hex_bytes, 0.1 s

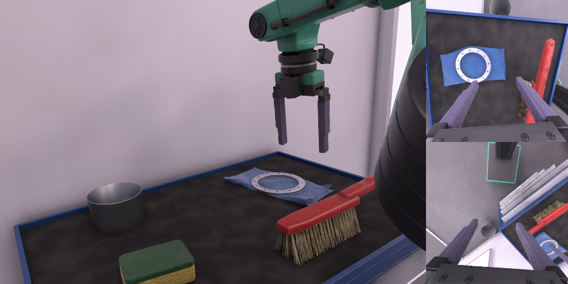R 421 42 410, 0 100 0, -98 0 20, 80. L 164 190 645, 8 99 8, 69 0 -72, 80. Camera 1273, -2 27 96, 100 6 0

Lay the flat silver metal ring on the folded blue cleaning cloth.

8008008008008008000007F180F7E9800800800000
